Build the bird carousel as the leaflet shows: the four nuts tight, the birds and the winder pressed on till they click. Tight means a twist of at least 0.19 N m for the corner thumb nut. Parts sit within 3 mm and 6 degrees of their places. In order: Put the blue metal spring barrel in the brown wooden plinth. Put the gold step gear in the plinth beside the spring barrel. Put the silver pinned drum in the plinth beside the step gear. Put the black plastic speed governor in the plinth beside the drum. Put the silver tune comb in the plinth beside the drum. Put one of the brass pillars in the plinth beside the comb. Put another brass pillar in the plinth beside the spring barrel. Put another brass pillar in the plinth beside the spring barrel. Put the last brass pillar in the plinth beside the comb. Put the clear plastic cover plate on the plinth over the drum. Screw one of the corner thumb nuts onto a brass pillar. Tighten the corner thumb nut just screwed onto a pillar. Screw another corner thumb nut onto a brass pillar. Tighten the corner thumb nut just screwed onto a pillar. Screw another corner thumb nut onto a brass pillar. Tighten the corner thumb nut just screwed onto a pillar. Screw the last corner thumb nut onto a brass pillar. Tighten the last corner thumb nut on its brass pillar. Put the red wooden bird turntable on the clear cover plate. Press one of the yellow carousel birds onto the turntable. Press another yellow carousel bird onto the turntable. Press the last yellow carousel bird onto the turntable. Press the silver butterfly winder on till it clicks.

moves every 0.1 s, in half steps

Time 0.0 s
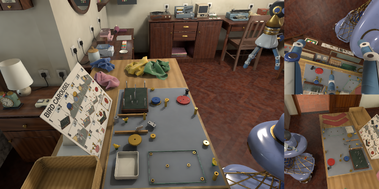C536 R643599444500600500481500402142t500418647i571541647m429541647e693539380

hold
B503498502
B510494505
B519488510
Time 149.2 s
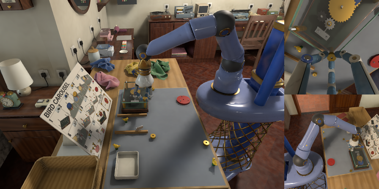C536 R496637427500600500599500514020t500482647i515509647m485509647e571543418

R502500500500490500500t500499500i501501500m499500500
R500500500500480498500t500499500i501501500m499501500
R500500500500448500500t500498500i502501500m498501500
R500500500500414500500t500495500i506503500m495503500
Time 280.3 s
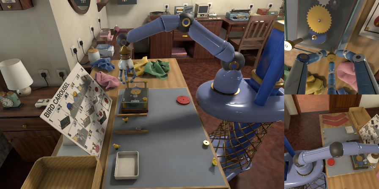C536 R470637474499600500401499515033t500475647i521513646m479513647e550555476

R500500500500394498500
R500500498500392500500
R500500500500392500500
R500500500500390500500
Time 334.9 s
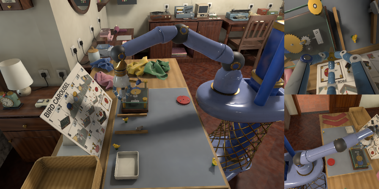C536 R467637428500600500420500440018t500483646i515509646m485508646e541565461

R502496500500604500500e503494491
R502496500500604500500
R502496500500602500500
R502496500500582500500
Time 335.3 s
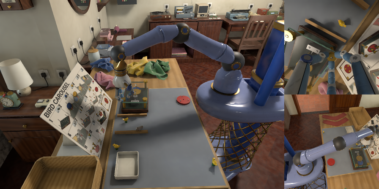C536 R467637428500600500401500512018t500484646i515509646m485508646e542563459

R500496498500562500500
R500496500500554500500i477484483
R500496500500552502500
R500496500500554502500
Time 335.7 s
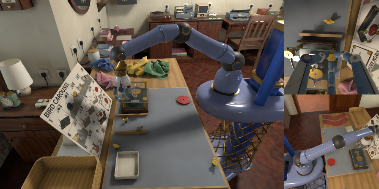C536 R467637428500600500414500551018t500483646i515508646m485508646e543562457

R500496500500552500500
R500496498500552500500
R500496500500552500500
R500496500500552500500
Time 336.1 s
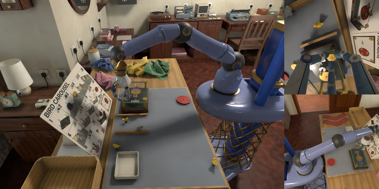C536 R468637428501600500441500580018t500483646i515508646m485508646e543561455

R500496500500550502500e502496500
R500496500500530502500
hold
R500496498500502500500
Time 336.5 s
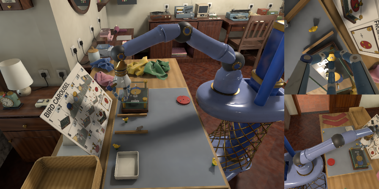C536 R468637428500600500457500590017t500483646i516507646m486508645e544561455

hold
hold
R500496500500510500500
R500496500500520500500
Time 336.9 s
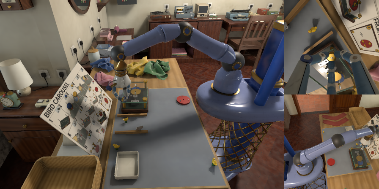C536 R468637428500600500462500593017t500483646i516507646m486508645e543561454

R500496500500526500500m521485484
R498496500500526502500
R498498498500526502500
R500498498500526500500
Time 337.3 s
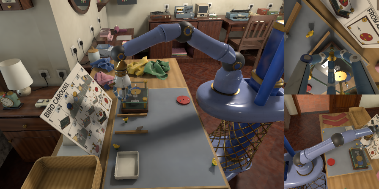C536 R468637428500600500481500598017t500484646i516507646m486507645e544560453

R500498498500526500500
R500498498500526500500t500521489i474487483
R498498500500526500500
R498498500500526500500i473487482
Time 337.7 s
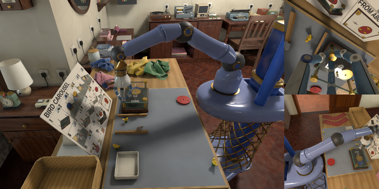C536 R468637428500600500500500600017t500484646i517507646m486507645e544560452

hold
R498498500500506500500t501519489m520485486
Ri474488483
Rt501519490m519486487
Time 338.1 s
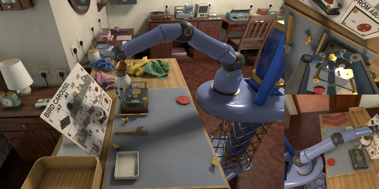C536 R468637428500600500505500600017t500484645i517507646m486507645e544560452

R498498500500502500500
R498498502500510500500
R498498502500520500500
R498498502500526502500
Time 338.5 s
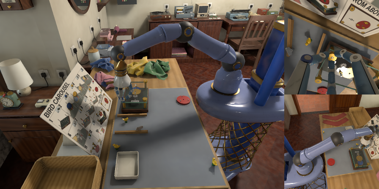C536 R468637428500600500515500599017t500484646i517507646m487508645e544560452

R498498502500528502500t501518490i474490484m518486488
R498498500500528500500
R496498501500528500500
R498498502500526500500t501518490i473491484m516485488
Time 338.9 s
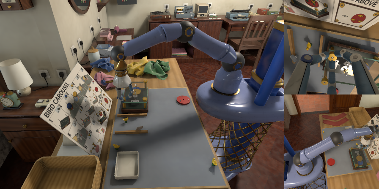C536 R468637428500600500535500594017t500484646i518506646m488509645e545559451

R498498502500526500500
R498498502500528500500t501518490i472493484m515484488
R499500504500526500500t501518490i471493483m515483488
R501500504500516500500t501518491m515482488
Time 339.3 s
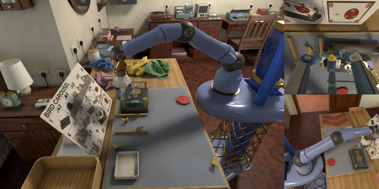C536 R468637428500600499551501586017t500484645i516504645m487510645e545559450

R502498502t501518491i473496485m516481487
Rt501518490m517480486
Rt501518490i472497485m516480487
Rt501514493i480494489m514488491
Rt500505498i492499497m504494497
Rt500499500i500501500m499500500
Rt500499500i501501500m499500500
Rt500499500i501502500m498500500
Rt500498500i501502500m498501500
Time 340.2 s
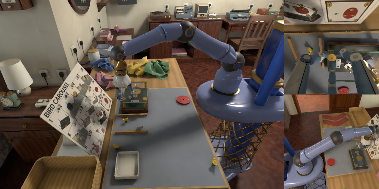C536 R468637428500600499552500585022t500481646i519505646m485511646e545559450

Rt500495500i503504500m495502500
Rt500494499i503506500m495501500
R500500500t500495500m496501501
Ri501504501m497500501
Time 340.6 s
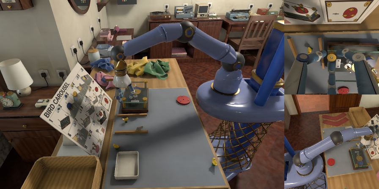C536 R468637428500600500552500585032t500475646i522510646m480513646e545559450

R500500500500494500500
R500500500500460500500
R500498500500422500500m499500500e497504517
R500498502500406500500
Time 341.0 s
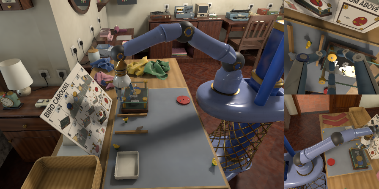C536 R468637428500600500515500599034t500475646i522512647m479513646e544559451

R501498504500410500500t500502500i497499500m502498500
R500498502500444500500t500508500i495498500m504497500
Rt500507500
Ri495498500m504498500
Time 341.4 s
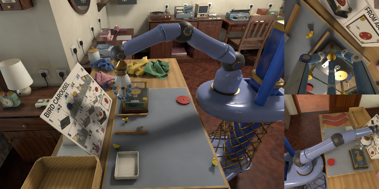C536 R468637428500600500482500598024t500481647i518510647m482510647e544560453

R500500498500500500500t500499500i495498500m504498500
Rt500501500i499499500m501500500
Rt500508497i491495495m508495496
Rt500512495i487492492m512493493
Rt500512494i485491491m514492492
Rt500513494i484490491m515491491
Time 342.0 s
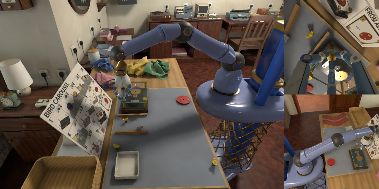C536 R468637428500600500482500598018t500483646i514510646m486509645e544560453

Rt500514493i484489490m516490490
hold
Rm516490490
R500498500500502500500i483488489
R500498500500512500500
R500498500500522500500
R502498500500524500500
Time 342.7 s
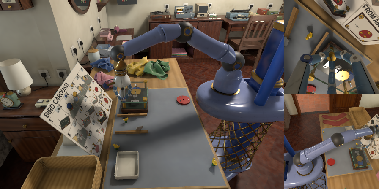C536 R468637428500600500490500600018t500483646i515509646m486510645e544560453

R502498500500526502500
R500498500500526500500t500516492i480490488m516487489
R500498500500526500500t500518490i477489486m518485487
R500498500500528500500t500520489i474488483m519482485
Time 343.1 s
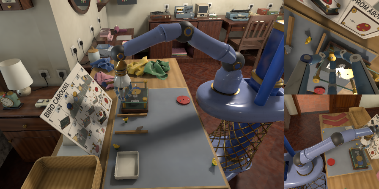C536 R468637428500600500509500600018t500483646i516507646m488511645e544559452

R500498500500528500500t500521488i473488482m520481484
R498498500500526500500i472490482m518480484
R498498500502526500500i471491482m517479485
hold
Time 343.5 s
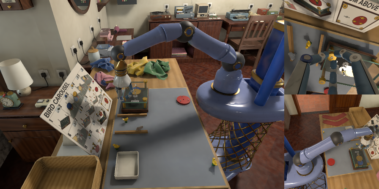C536 R468637428500600500528500596018t500483646i517506646m490513645e545559451

R498498502500508500500i470492482m516477485
hold
Ri470493482m516476484
hold
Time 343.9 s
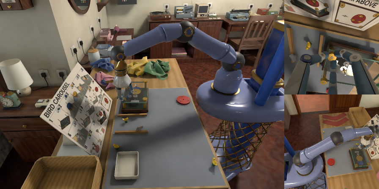C536 R468637428500600500531500595018t500483646i517506646m489512645e545559450

R498498500500510500500t501521488i469494482m515475484
R498498500500520500500e501502504
R498498502500524500500
R498498502500524500500
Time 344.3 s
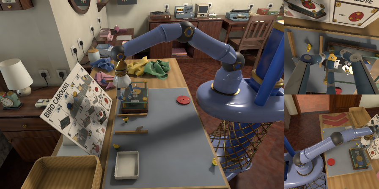C536 R468637428500600499541500591017t500484645i517507646m485504644e544559451

R498498502502524500500t501520489i469494482m521486486
R498498502500522500500
R500498502500516500500t501520489m522488486
hold
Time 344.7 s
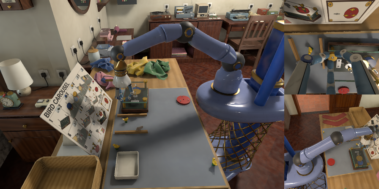C536 R468637427500600500553500585017t500485645i517507646m485505645e544559450

Rt501518490i468495482
hold
Rt501513493i475492487m516490490
Rt500505498i491499497m506496497
Rt500499500i500501500m499500500
Ri500501500m499501500
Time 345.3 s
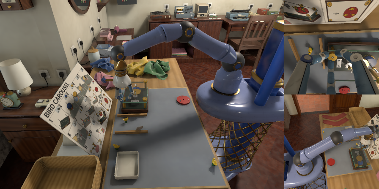C536 R468637428500600500554500584020t500483646i519507647m484506645e545559450

R499500504t500499499i501502500m498501500
Rt500499499i501502500
Rt500496500i504503500m496503500
Rt500494501i503503500m495505501
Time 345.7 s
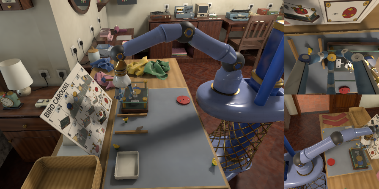C536 R468637428500600500554500584027t500480646i521509647m481508645e544559450

Rt500493501i502503500
Rt500496501
R500496500i500502500m499502501
R500482500
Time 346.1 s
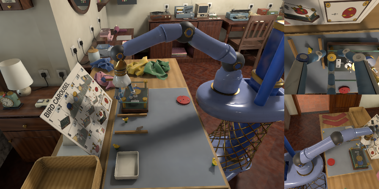C536 R468636428500600500554500584035t500474647i522512647m478512646e544559450

R502468500
R502460500
R500464500
R500478498
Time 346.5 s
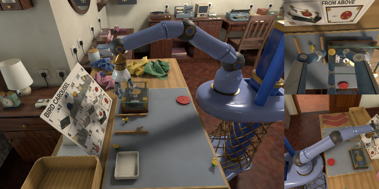C536 R468629428500600500554500584035t500474647i522513647m478513647e546558450

R500492500
R500498500
hold
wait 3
R500502500
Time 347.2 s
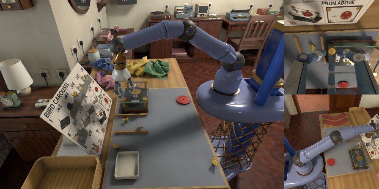C536 R468629428500600500554500584035t500474647i522513647m478513647e546558449

hold
hold
hold
B500502500
B500508500
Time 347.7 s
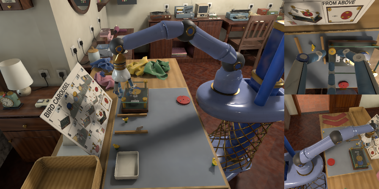C536 R468629427500600500554500584035t500474647i522513647m478513647e546558449

B500516500
B500525500
B500533500
B500540500
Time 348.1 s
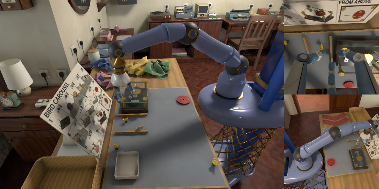C536 R468629415500600500554500584035t500474647i522513647m478513647e546558439

B500544500
B500548500
B500551500
B500552500
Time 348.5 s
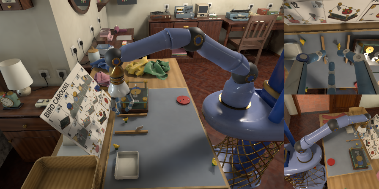C536 R468629394500600500554500584035t500474647i522513647m478513647e546558418

B499551500
B499547500
B500543500
B500537500
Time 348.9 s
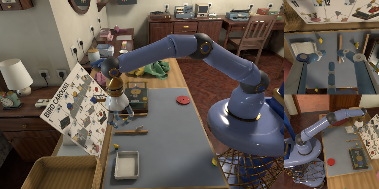C536 R468629374500600500554500584035t500474647i522513647m478513647e546558398

B500531500
B500522501
B500513500
hold
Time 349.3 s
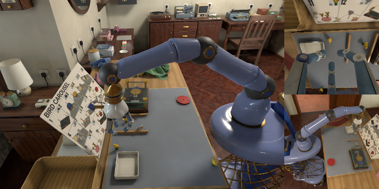C536 R468629366500600500554500584035t500474647i522513647m478513647e546558388

hold
hold
hold
R514494512500494500500t500499500m499501500
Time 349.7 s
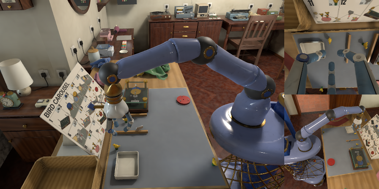C536 R469629366500600500553500585035t500474647i522513647m478513647e546558387

R529490530500486500500t500497500i502501500m498501500
R548486549500480500500t500494500i505503500m494503500
R565486565500476500500t500498500i502501500m498501500
R581490576500478500500t500494500i506503500m495503500
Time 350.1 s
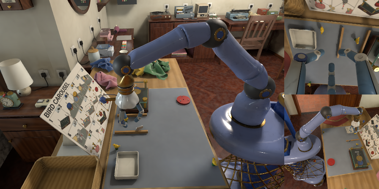C536 R480626378499600500540500592043t500470647i525514647m474515647e555545395

R588496581500480498500t500498500i502501500m498501500
R588500583500480498500t500493500i507504500m494504500
R589500585500482498500t500499500i502501500m498501500
R587500585500484498500t500494500i506504500m494504500
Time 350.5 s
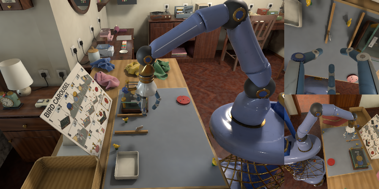C536 R499626396499600499526501596054t500465647i530517647m470517647e572532403

R584502584502484498500t500498500i501501500m498501500
R587506585502484498500t500493500i506504500m494504500
R586508583500484498500t500498500i501501500m499501500
R586508583500484498500t500494500i506503500m494503500
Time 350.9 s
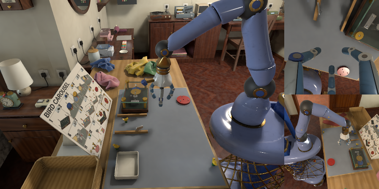C536 R518628414499600499514501599064t500460647i534520647m466520647e587525406

R588510583502484498500t500498500i502501500m498501500
R588514581502484498500t500493500i506504500m494504500
R586518583502482498500t500498500i502501500m498501500
R584524580500480498500t500494500i506504500m494503500
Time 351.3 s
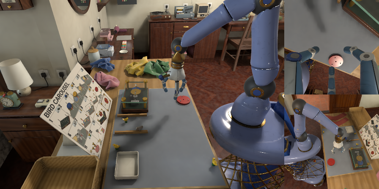C536 R537632432499600500501500600074t500455647i539522647m461522647e598521406

R583532578500480498500t500498500i502501500m498501500
R576540571502478498500t500493500i506504500m494504500
R564544561502478498500t500491500i508505500m492505500
R541542538502486498500
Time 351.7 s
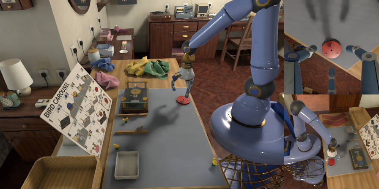C536 R553640446500600499485501599090t500446647i546527647m454527647e600522410

R519534519e492508528
R505518507
R500504502
hold
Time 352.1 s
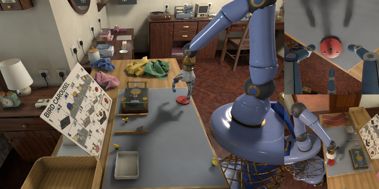C536 R554644448500600500485500599096t500444647i548528647m452528647e599523414

hold
R500500500
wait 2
R500516498
R497532494500502500500
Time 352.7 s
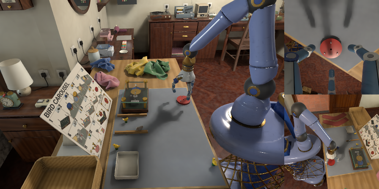C536 R554645447501600500485500599096t500444647i548528647m452528647e599523415

R497544496
R500546498
R500538500
R500524500
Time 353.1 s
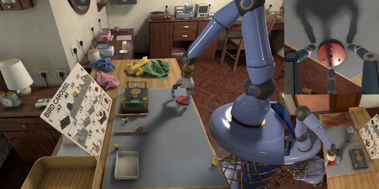C536 R554655447501600500486500599096t500444647i548528647m452528647e593526420

R500510500
hold
hold
Rt500503500i498498500m502499500
Rt500505500i496497500m503498500
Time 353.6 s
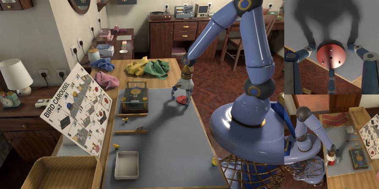C536 R554656447500600500486500599094t500445647i548528647m452528647e592526421

hold
Rt500503500i496498500m504498500
Rt500502500i496498500m504498500
Rt500504500i496498500m504498500
Rt500504500i496498500m504497500
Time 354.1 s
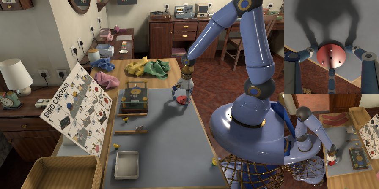C536 R554656447500600500486500599083t500451647i543525647m457525647e592526421

Rt500505500i496498500m504497500
Rt500505500i496497500m504497500
Rt500500499i496497500m500500499
Rt500499500i499500500
Rt500504499i496498499m505497499
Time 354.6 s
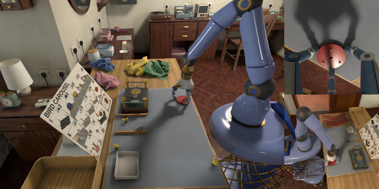C536 R553656447500600500486500599079t500452647i540523647m458524646e592526421

Rt500509499i491495499m510494499
Rt500511498i488493497m513492498
R500500500i488493498
R500498500
R500488500t500509499
R498474500
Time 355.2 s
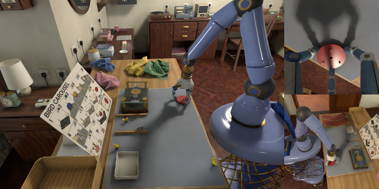C536 R554655447501600500485500599075t500454646i538522646m460524646e593526420

R498466502
R500466502
R500478502
R500492500
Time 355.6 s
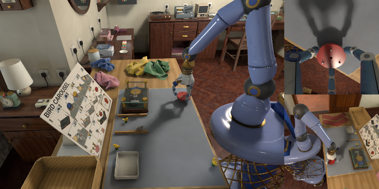C536 R553649447500600500485500599075t500454646i538522646m460523646e597524417

hold
hold
R496482499
R488464498500496500500
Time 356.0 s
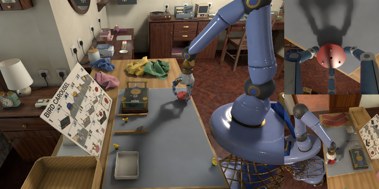C536 R553647447500600500486500599075t500454646i538522646m460523646e597523416

R463448496500492500500
R437442496498488500500
R412450494498486500500
R395460492500486500500
